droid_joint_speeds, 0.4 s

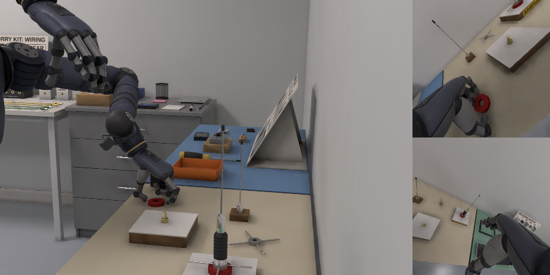R joints 112 28 -77 104 -101 98 -106, 509 -60 348, 0 0 -100, 100 0 0, 96, tips 15 -12 123, 21 106 124, 4 106 125, -13 107 122, -28 104 102. L joints 57 71 -82 129 30 -68 79, 451 280 2, 0 0 -100, -99 -14 0, 32, tips 15 -15 108, 16 -79 109, 6 -44 74, -10 -40 66, -21 -39 60. Torso joints 680. Camera 1081 -709 450, -43 87 -23, 89 45 1

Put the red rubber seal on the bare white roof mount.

[0.00, 0.00, 0.00, 0.00, 0.00, 0.00, 0.00, 0.00, 0.000, 0.000, 0.000, 0.000, 0.000, 0.000, 0.000, 0.000, 0.000, 0.000, 0.000, 0.000, 0.000, 0.000, 0.000, -0.01, -0.01, -0.01, -0.02, -0.02, 0.01, 0.00, 0.68, 0.001, -0.004, -0.002, 0.001, 0.007, -0.004, 0.000, 0.000, 0.000, 0.000, 0.000, 0.000, 0.000, 0.000, 0.000, 0.000]
